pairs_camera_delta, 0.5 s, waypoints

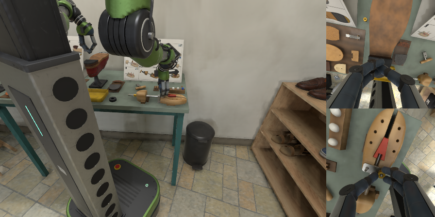R -3 -87 855, -2 83 56, 37 52 -77, 8, tips 0 -13 144, 12 11 146, -12 12 146. L -440 -348 928, -2 83 56, 100 0 3, 0, tips 0 0 142, 12 0 145, -12 -2 145. Base. Camera 1265, 2 -83 -56

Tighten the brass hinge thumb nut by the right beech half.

R: position x=+0 y=+0 z=+0 rotation rx=+0.2 ry=+2.4 rz=+1.5 grip=+6 thumb thumb_x=+0 thumb_y=-4 thumb_z=+0 index index_x=+0 index_y=+4 index_z=+0 middle middle_x=+0 middle_y=+4 middle_z=+0 | L: position x=+0 y=+0 z=+0 grip=+1 thumb thumb_x=+0 thumb_y=-19 thumb_z=-13 index index_x=+0 index_y=+17 index_z=-10 middle middle_x=+0 middle_y=+16 middle_z=-9 | base forward=+0 left=+0 turn_left=+0.0
